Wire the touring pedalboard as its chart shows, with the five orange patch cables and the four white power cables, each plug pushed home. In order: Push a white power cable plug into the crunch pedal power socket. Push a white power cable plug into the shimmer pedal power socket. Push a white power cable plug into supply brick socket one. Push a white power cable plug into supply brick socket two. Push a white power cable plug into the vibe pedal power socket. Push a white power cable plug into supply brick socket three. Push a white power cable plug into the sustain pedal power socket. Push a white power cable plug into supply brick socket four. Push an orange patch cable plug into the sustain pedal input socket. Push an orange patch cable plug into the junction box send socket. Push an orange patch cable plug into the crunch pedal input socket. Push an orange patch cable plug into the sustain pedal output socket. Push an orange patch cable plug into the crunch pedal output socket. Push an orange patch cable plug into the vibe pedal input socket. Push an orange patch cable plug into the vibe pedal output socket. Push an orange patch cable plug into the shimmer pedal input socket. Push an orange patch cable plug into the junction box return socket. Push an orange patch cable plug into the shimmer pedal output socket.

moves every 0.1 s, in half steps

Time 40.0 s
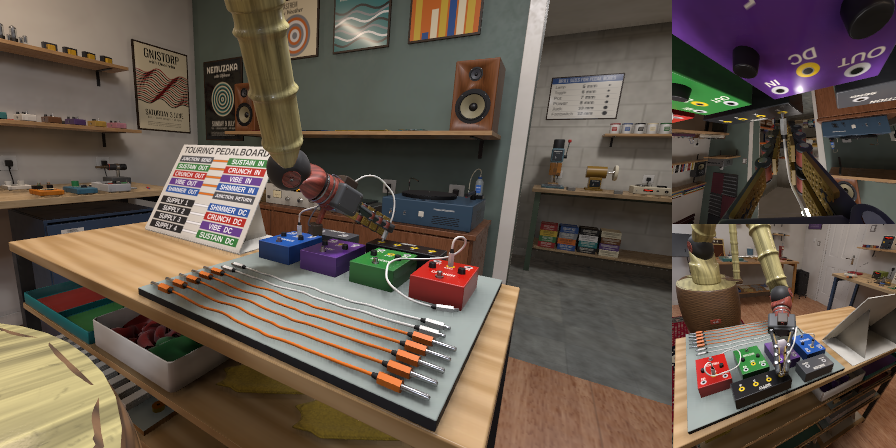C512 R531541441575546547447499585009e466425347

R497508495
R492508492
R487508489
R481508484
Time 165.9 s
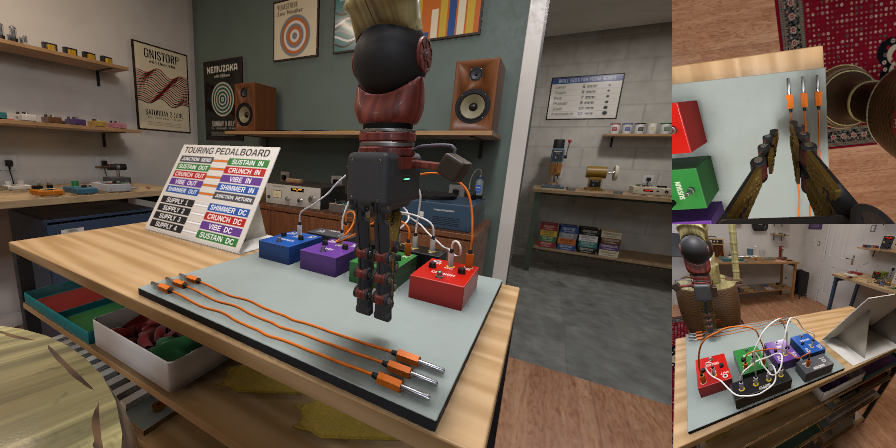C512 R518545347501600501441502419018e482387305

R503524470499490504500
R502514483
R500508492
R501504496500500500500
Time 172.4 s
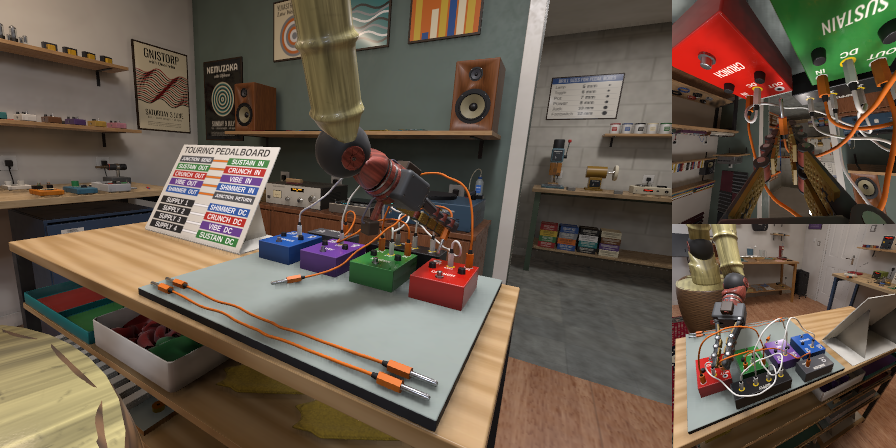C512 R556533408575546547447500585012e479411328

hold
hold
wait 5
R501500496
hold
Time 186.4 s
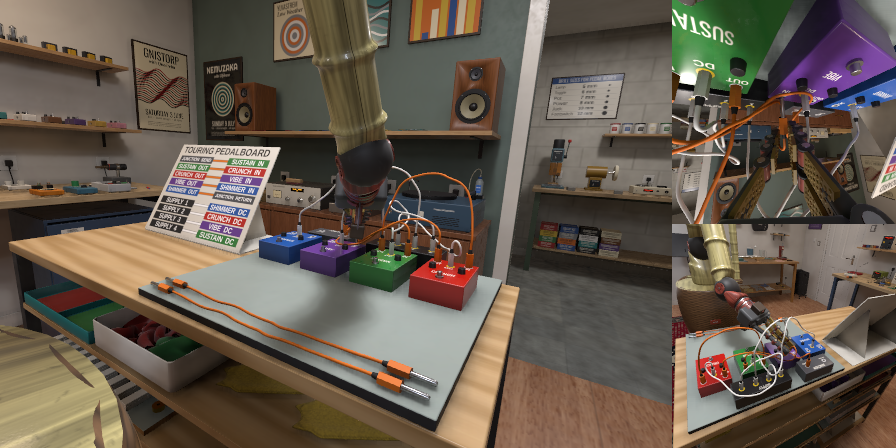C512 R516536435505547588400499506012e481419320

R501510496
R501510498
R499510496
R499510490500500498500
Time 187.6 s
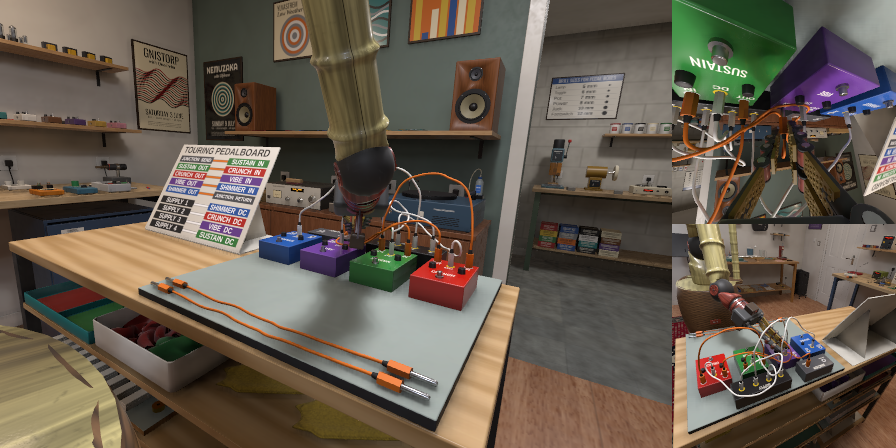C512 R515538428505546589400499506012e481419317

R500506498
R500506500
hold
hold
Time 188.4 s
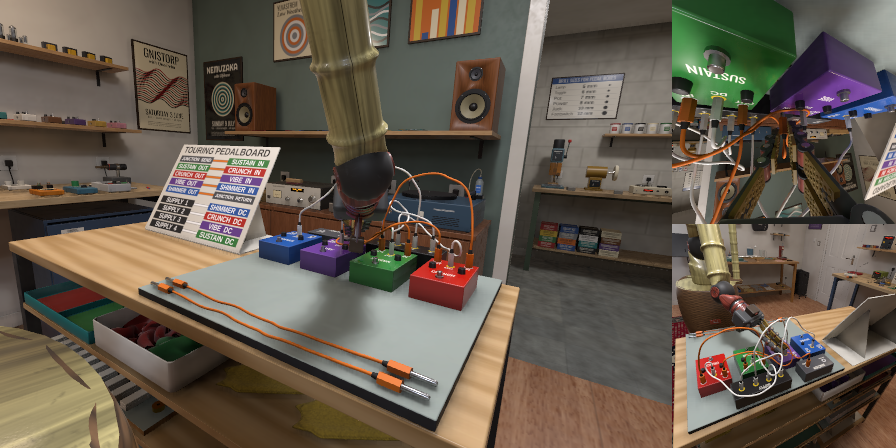C512 R515540429505546589400499506012e481421318

R499532494
R498538492
R498540492
hold
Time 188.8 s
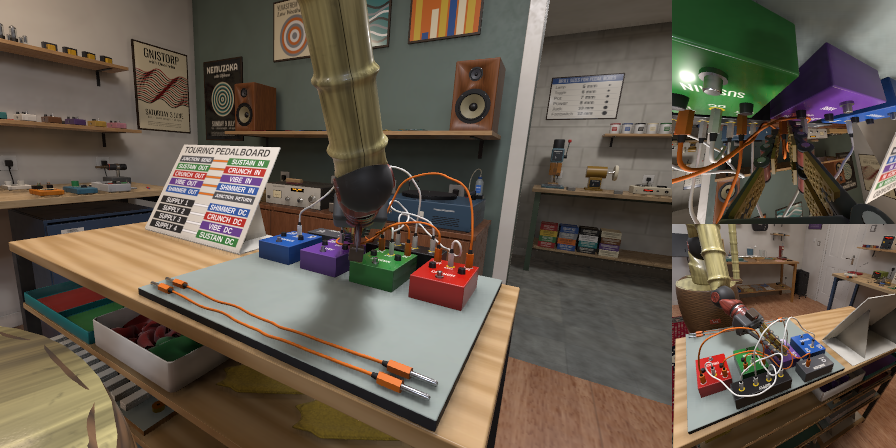C512 R515543429505545589400499506012e482424320

hold
R498516492
R498508492
R500502492
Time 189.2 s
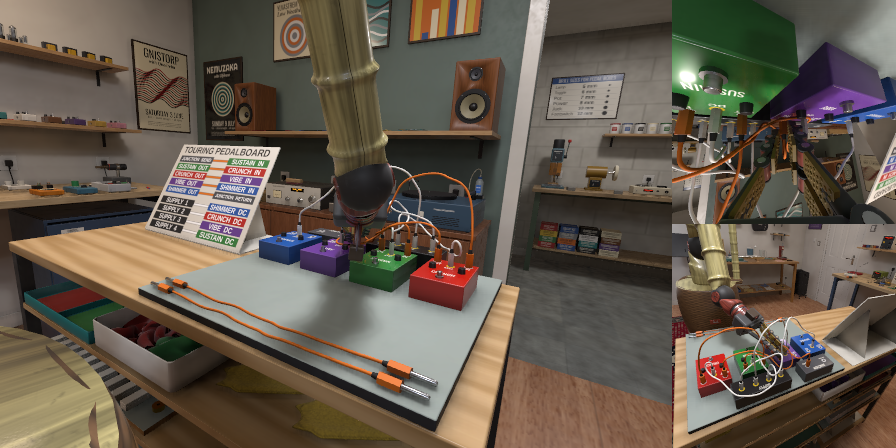C512 R515543429505546589400499506012e482423319

R500498492
hold
hold
R500498492500500500514
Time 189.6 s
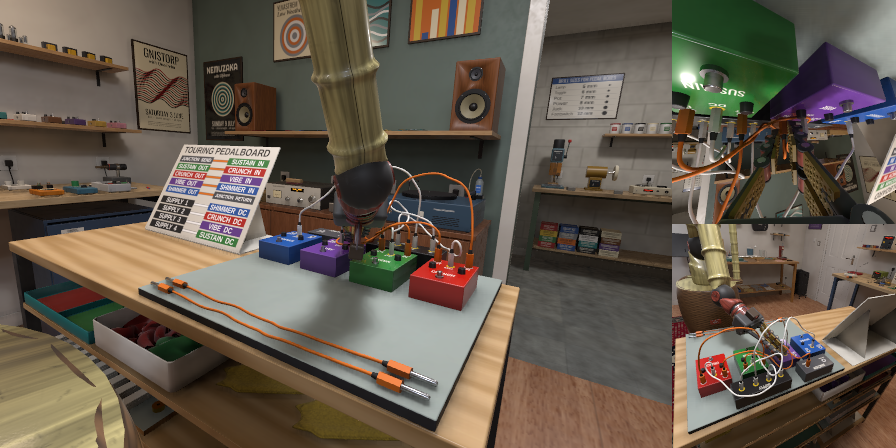C512 R515543429505546589400499506012e482423319

R500498492500500500507
hold
hold
hold
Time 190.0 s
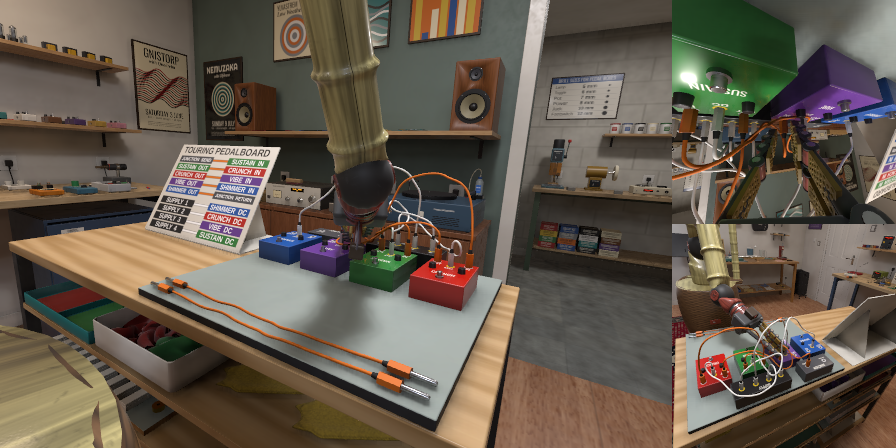C512 R515542428505546589400499506020e482422318

Re488514485
R500498492
R498486478
R498474459
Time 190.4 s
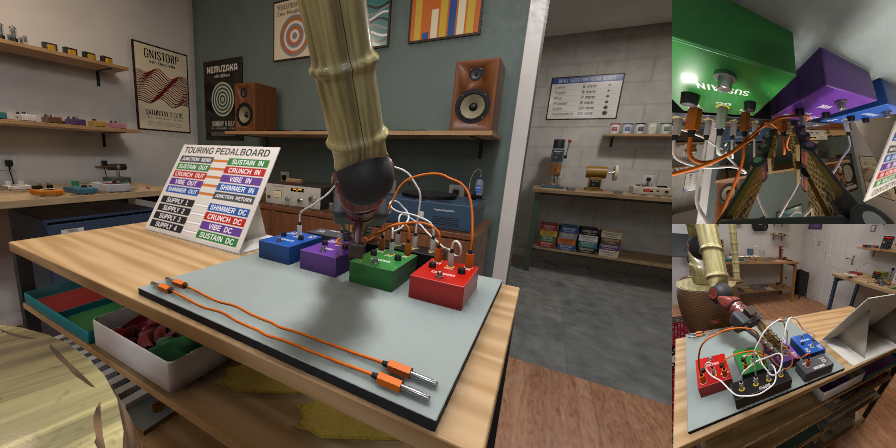C512 R515541426505546588400499506019e481422316

R496464443
R487464433497502505500e481458449
R475470434492506517500e474456449
R461480444487510530500
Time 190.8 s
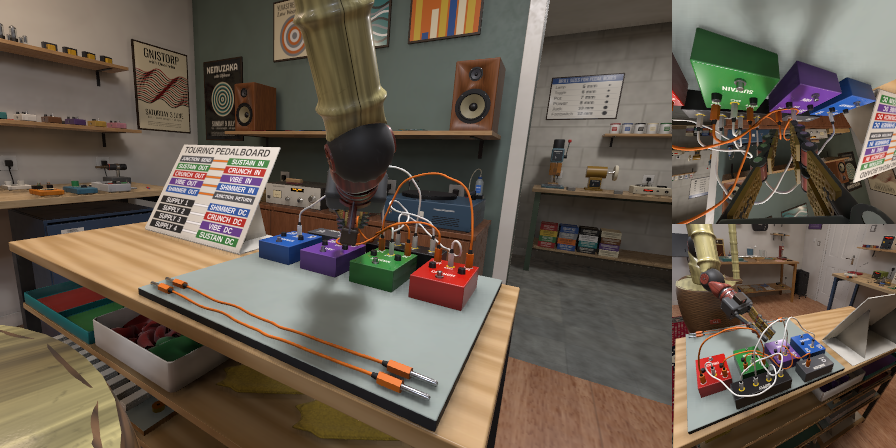C512 R511533412504550587401492510019e476413305

R456492458481514540500
R455504468477518545500
R455506477475520548500
R453506477475522546500
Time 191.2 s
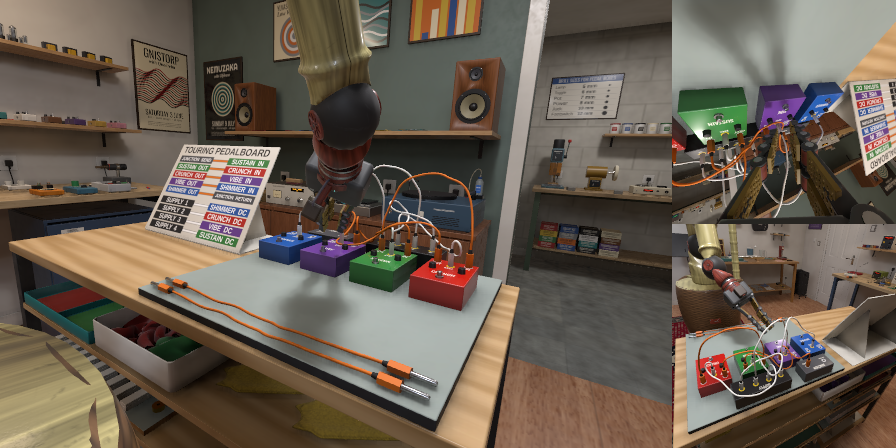C512 R502533406498562579409467524019e473404303

R451506478474526544500
R449506478473528540500
R447506480471530539500
R447508480470532537500
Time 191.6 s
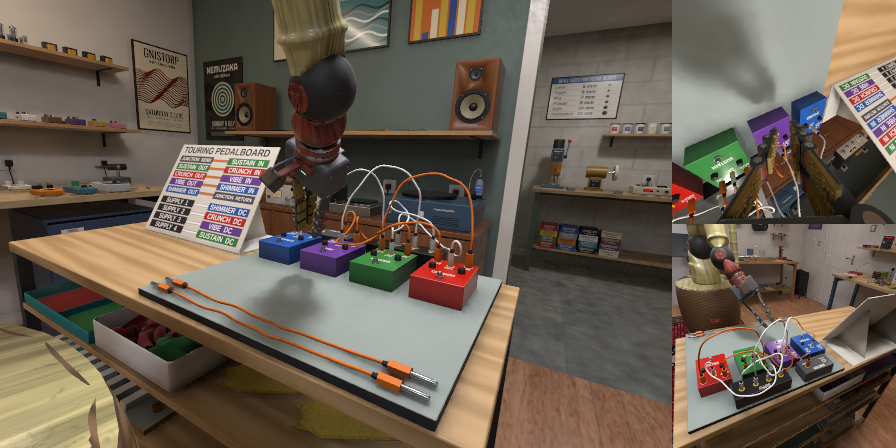C512 R491534402493575566429450549019e470395305

R447510480470534535500
R447510480471534530500
R451508479472534528500
R453508479473534523500
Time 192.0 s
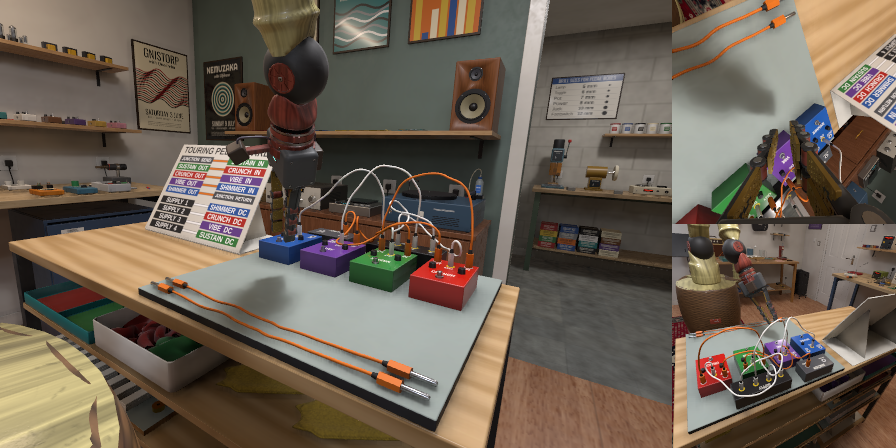C512 R480535398490585551457450575019e466389310

R458508480474532519500
R460508481475530517500
R462508481479530514500
R462508481478530512500
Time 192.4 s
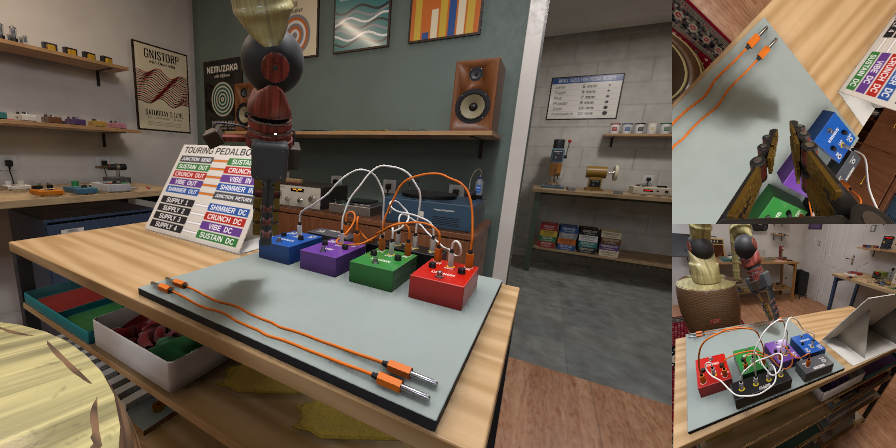C512 R470536394489593536484462591019e462385313

R462508481478532512500
R462508481478534510500
R460510481477536508500
R458512482477538506500
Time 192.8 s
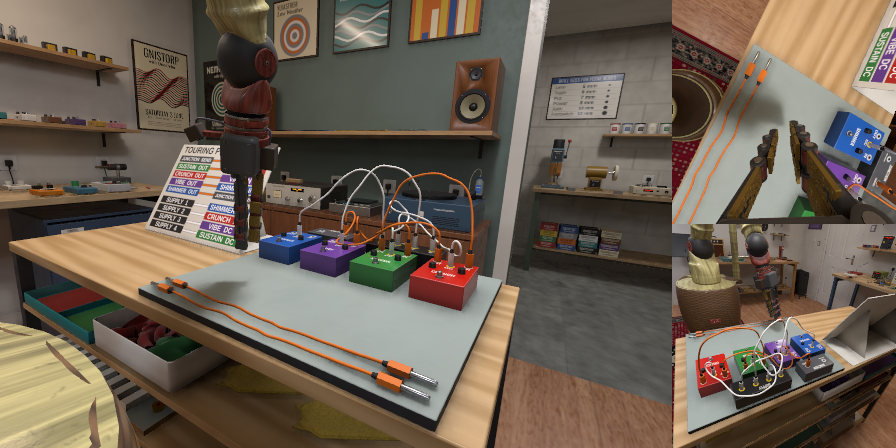C512 R461537391491597523510478597019e457385315

R456516480476542502500
R455520478473546501500
R452524475474550496500
R453528477476548494500
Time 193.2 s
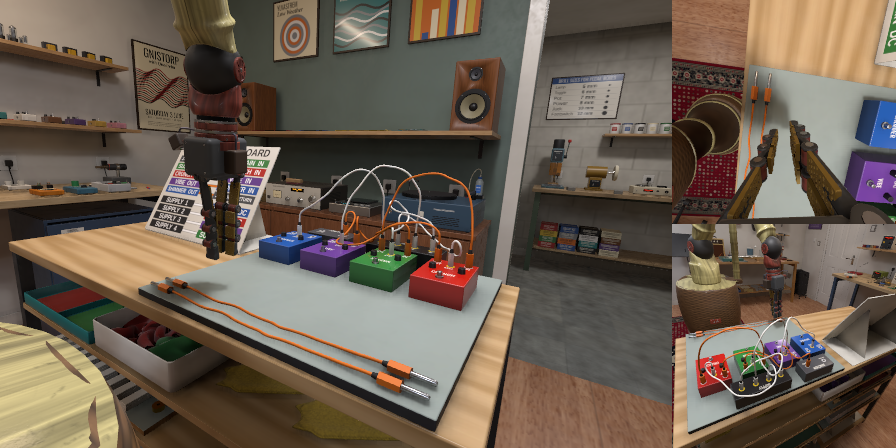C512 R450541387497600506542495590019e451388320

R455532478482536494500
R463534483489524497500
R474524486
R485514491
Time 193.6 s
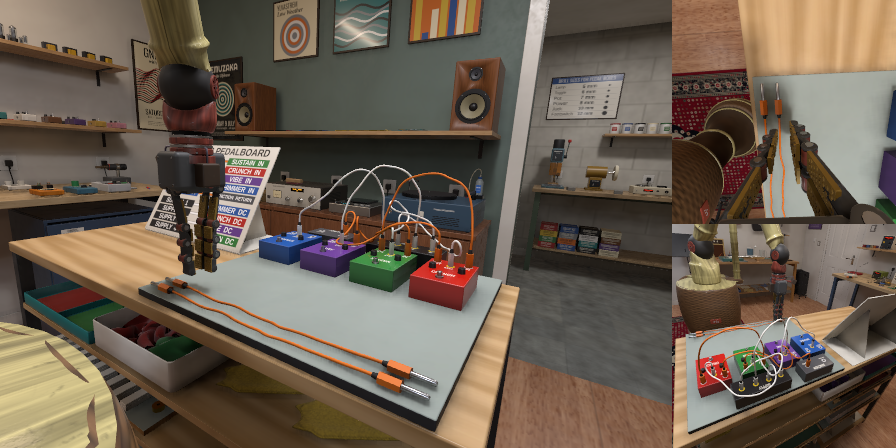C512 R443547384500600499555501583019e445392326

R493506496
R497504495
hold
hold
R498500499
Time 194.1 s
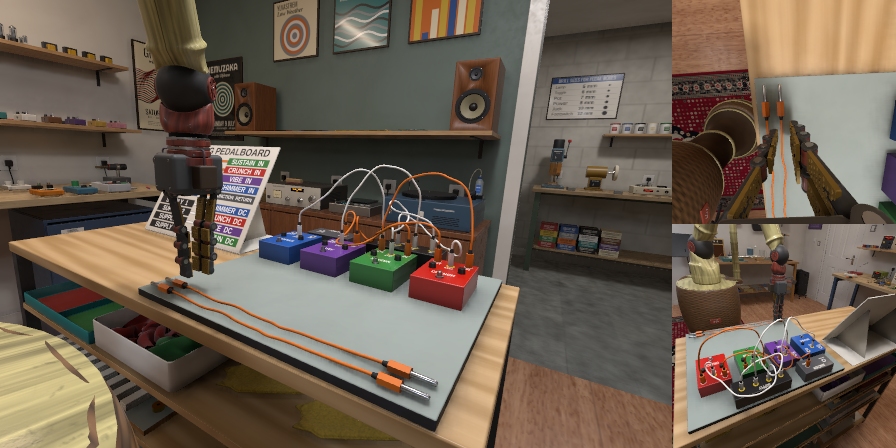C512 R442548384500600499555500583019e445392326

R490504502
R481510507
R478516510500498500500
R478518510500496500500
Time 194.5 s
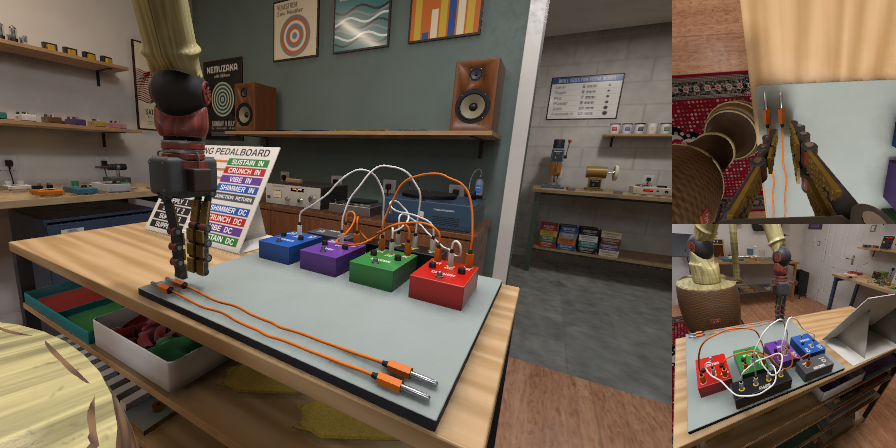C512 R440549385500600499555501584019e443394328

R486520503
R494520500
R502518500
R503518503
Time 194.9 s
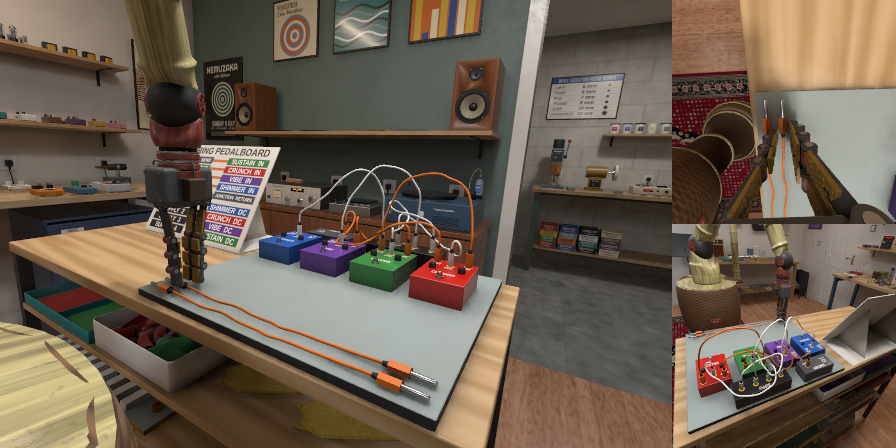C512 R437554387500600499554501584019e442396332

R503518503
R502516501
R502514501502500500480
hold
